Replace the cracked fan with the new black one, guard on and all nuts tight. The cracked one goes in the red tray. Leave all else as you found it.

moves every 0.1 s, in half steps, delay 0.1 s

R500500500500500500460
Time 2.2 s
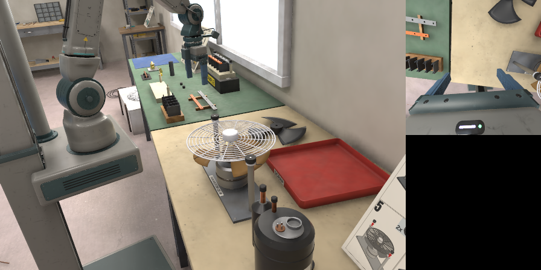C526 R487586538499600501547501412110e428480494

R505500481500518500460
R512500451500548500468
R516500428500580500500
R519500426500600500500
R518500430500612500500
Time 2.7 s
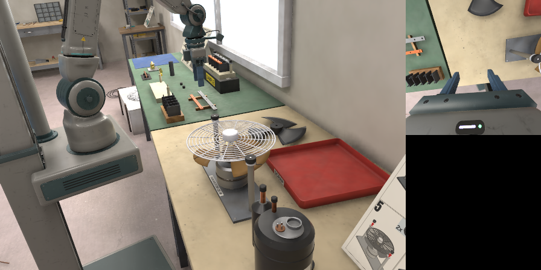C526 R489586529500600501511501401066e426479492

R518500432500614500500
R518500430500616500500
R518500430500616500500
R520500430500616500500
R518500430500616500500
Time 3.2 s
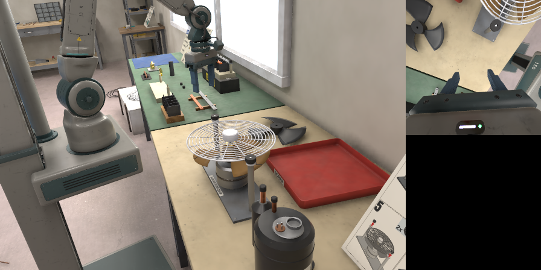C526 R495586512501600501423502436066e425479488

R518500430500616502500
R518500432500616502500
R518500432498616500500
R516500432498614500500
R513508433500610500500
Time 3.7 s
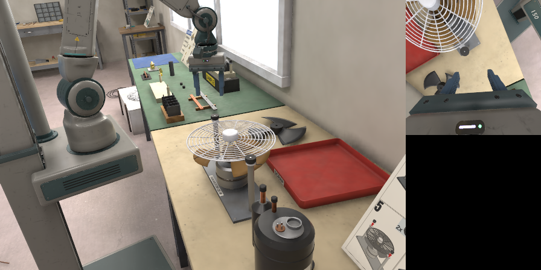C526 R500586494501600500405501531066e426479487

R514522441500606500500
R511534459498582500500
R505542481498548500500
R501534494500518500500
hold
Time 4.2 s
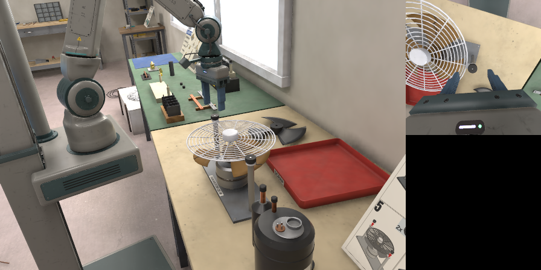C526 R502593483501600499446501584066e432480489

hold
hold
hold
R498518498500500500476
R496534497
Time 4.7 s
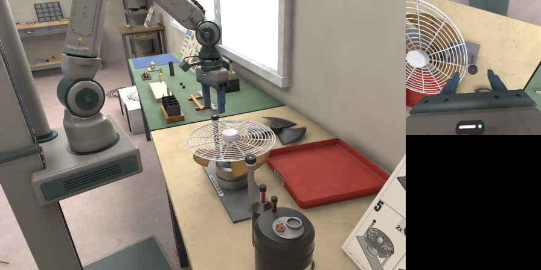C526 R502594482501600500446501584063e433481489

R496540497
R500530498
R498516498
R500506498
hold
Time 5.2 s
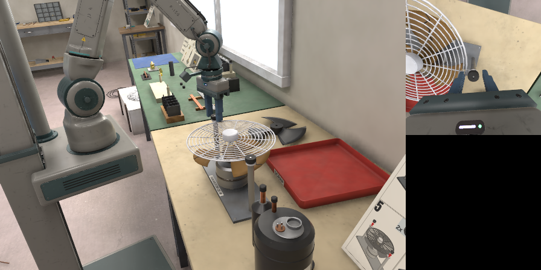C526 R502601482501600500446501584042e437483491

hold
R500500500500500500472
hold
hold
hold
R500500500500476500500
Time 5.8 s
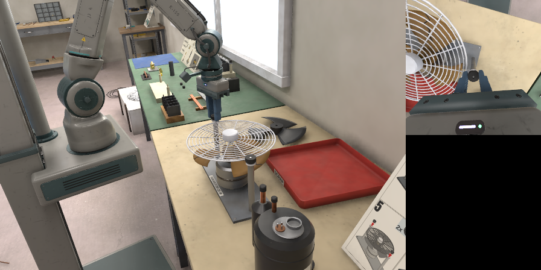C526 R502601482501600500446501584024e437483491

R500500500500432500500
R500500500500396500500
R500500500500382500500
R500500502500382500500
R498500502500382500500
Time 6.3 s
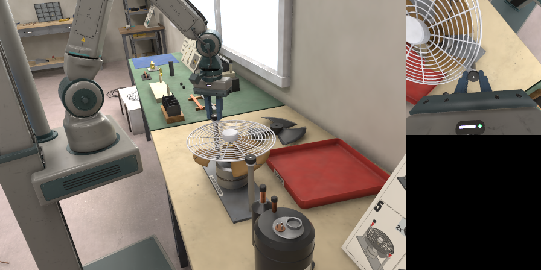C526 R502601482501600500408501540024e438482488

R498498502500380500500
R498498502500380500500
R496498501500382500500
R496498501502382500500
R496498501500380500500
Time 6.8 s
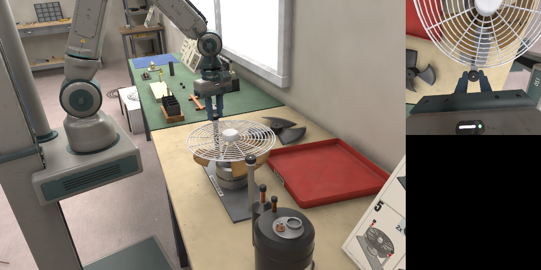C526 R502601483501600501418501442024e438482483

R494498501500380500500
R494498501500380502500
R494498499500382502500
R494498499500382502500
R494498499500382502500
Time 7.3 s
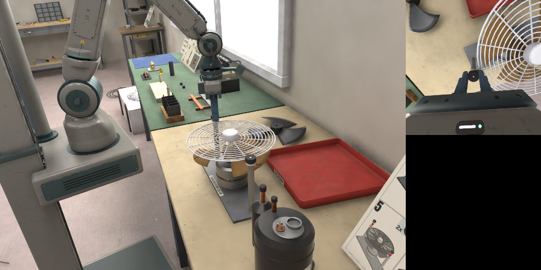C526 R501601483500600501507501400024e438482479

R494498499498380502500
R494498497498380502500
R494498497498382502500
R494498497498382502500
R495498495498382500500
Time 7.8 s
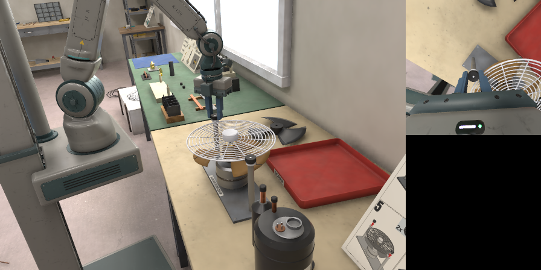C526 R501601483499600501589501455024e438482475

R497498495498380500500
R497498495500380500500
R499498496500382500500
R499498496500382500500
R499498496500382500500
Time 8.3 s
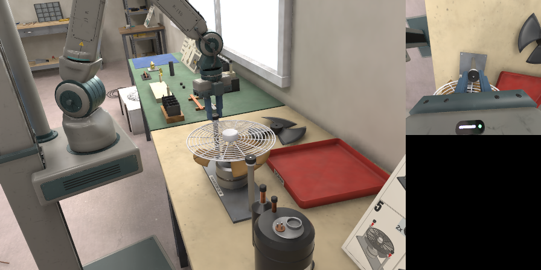C526 R501601482499600499579501561024e439482470

R501498496500406500500
R500498498500450500500
hold
hold
hold
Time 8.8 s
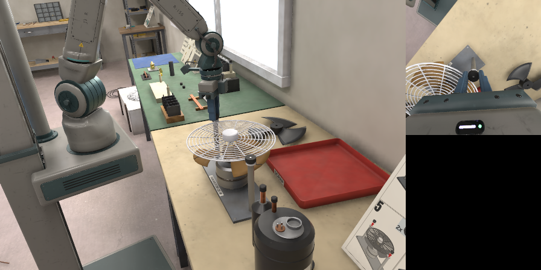C526 R501601482500600499537501593024e439482468

R500500498500500500515
R500500498500500500510
R500500498
hold
R500500500500528500500
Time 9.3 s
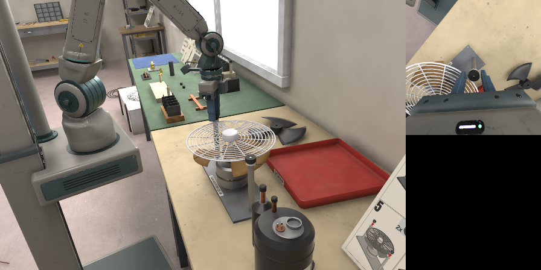C526 R501601481500600499537501593034e439482468

R500500500500574500500
R500498500500612500500
R500498500498628500500
R500500500498630500500
R500500500500630500500
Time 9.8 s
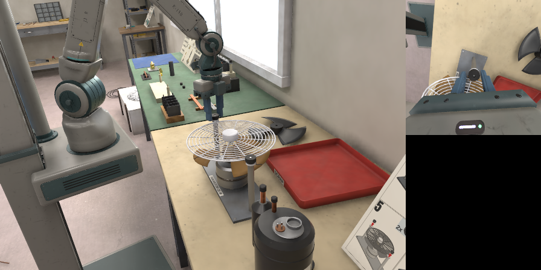C526 R501601481499600499591501541034e438482472

R500500500500630500500
R500498500500630500500
R500500502500630500500
R500500500500630500500
R500500500500630500500
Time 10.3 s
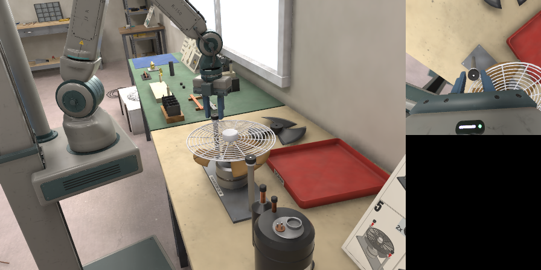C526 R500601482499600500577501436034e438481477

R500500500500630500500
R500500500500630500500
R498500500500630500500
R500500500500630500500
R500500500500630500500
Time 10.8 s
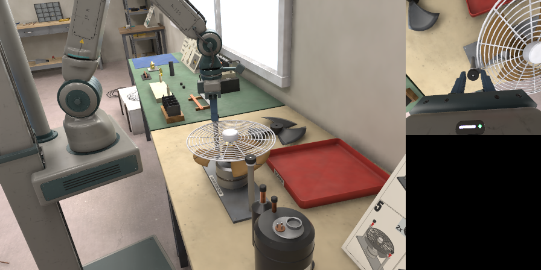C526 R501601483500600501487501401034e438482481

R500500500500628500500
R500500500500628500500
R498500500500630500500
R500500500500630500500
R500500500500630500500
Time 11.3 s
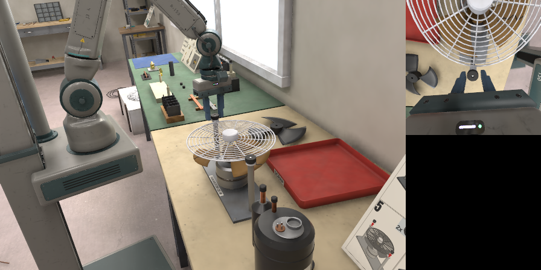C526 R502601483501600501405501469034e437482485

R500498500500630500500
R500500500500630500500
R500500500500630500500e497502518
R500500500500602500500
R500498500500556500500
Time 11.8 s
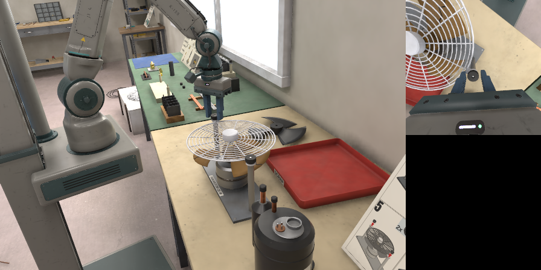C526 R502601482501600500431501572034e437483491

R500500500
hold
hold
R500500500500498500480
hold
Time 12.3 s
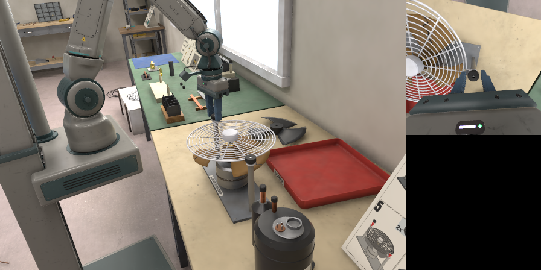C526 R502601482501600500450501587034e437483492

hold
hold
R500500500500492500500
R500500500500450500500
R500500500500404500500
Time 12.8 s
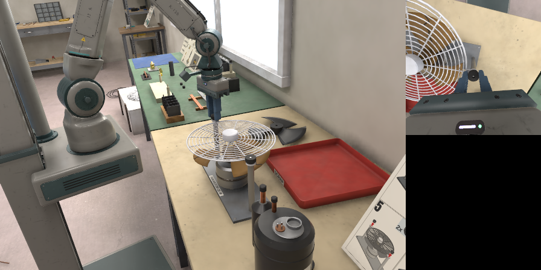C526 R502601482501600500446501584024e437483492

R500500500500376500500
R500500502500372500500
R498500502500370500500
R498500502500370500500
R498500502500370500500
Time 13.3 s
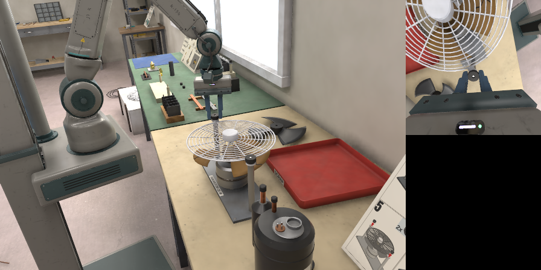C526 R502601483501600500400501495024e437482486

R496500501500370500500
R496500501500370500500
R496500501502370500500
R496500501502370500500
R494500501500370500500
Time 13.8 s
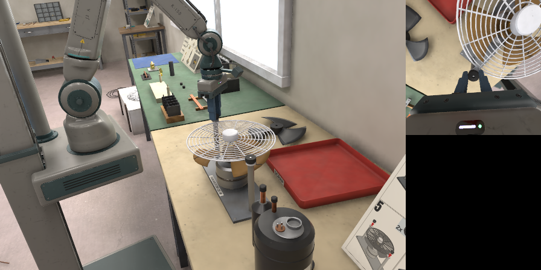C526 R501601483500600501461501408024e438482482

R494500499500370502500
R494500499500370502500
R494500499500370502500
R494500499500370502500
R494500497498370502500
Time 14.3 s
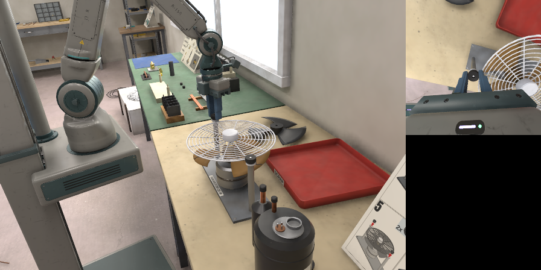C526 R501601483500600501566501425024e438482477

R496500497498370502500
R496500497498370500500
R496500497500370500500
R496500497500370500500
R498500498500370500500
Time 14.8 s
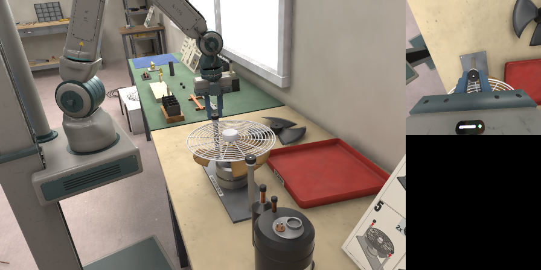C526 R501601482499600500596501527024e438482473

R498500498500370500500
R498500498500380500500
R500500498500420500500
hold
R500500498
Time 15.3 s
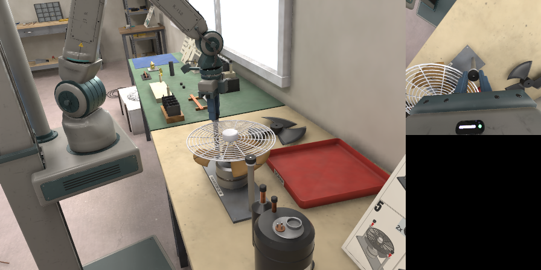C526 R501601481500600499537501593024e439482468

hold
hold
R500500498500500500515
R500500498500500500510
hold
hold
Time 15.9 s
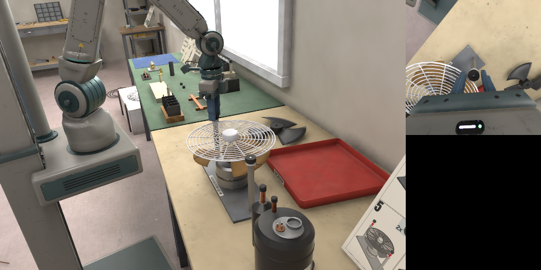C526 R501601481500600499537501593034e439482468

R500500500500528500500
R500500500500574500500
R500498502498612500500
R500498502498628500500
R500500500500630500500
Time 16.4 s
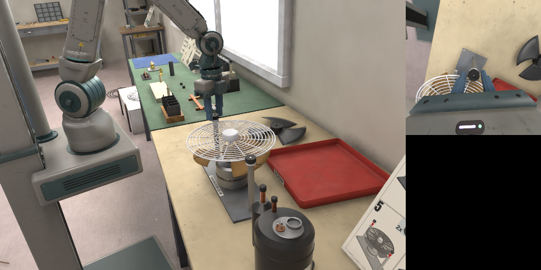C526 R501600481499600499579501561034e438482470

R500500498500630500500
R500500500500630500500
R500500502500630500500
R500500500500630500500
R500500498500630500500
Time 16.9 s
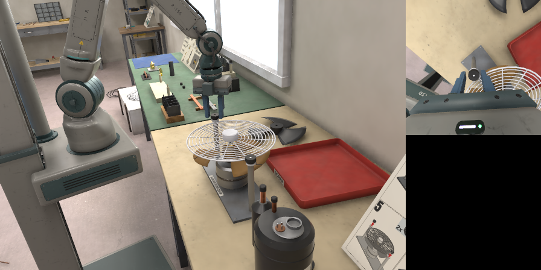C526 R500601482499600500589501455034e438482475

R500500500500630500500
R500500500500630500500
R500500500500630500500
R500500500500630500500
R500500502500630500500
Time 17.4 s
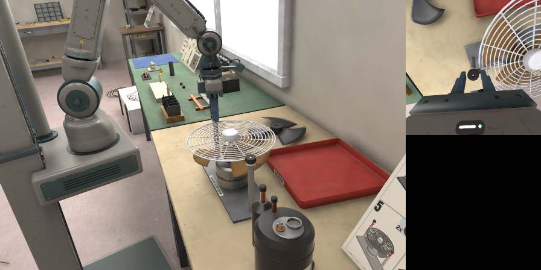C526 R501600483500600501498501400034e437481480

R500500500500630500500
R500500500500628500500
R500500500500628500500
R500500500500630500500
R500500500500630500500
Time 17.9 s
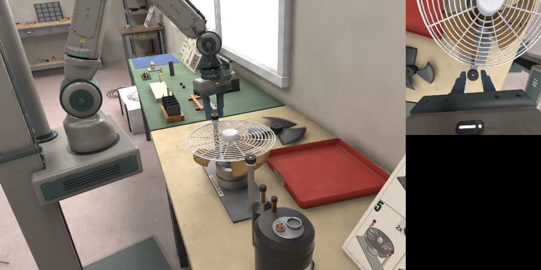C526 R502601483501600501405501469034e437482485

R498500500500630500500
R498500500500630500500
R500500500500630500500
R500500500500630500500e499502516
R500500500500602500500
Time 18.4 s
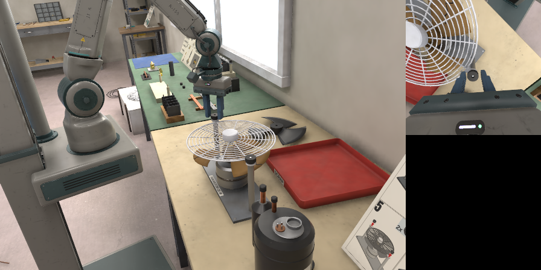C526 R502601482501600500423501564034e437483490

R500500500500556500500
hold
hold
hold
R500500498500500498480
hold
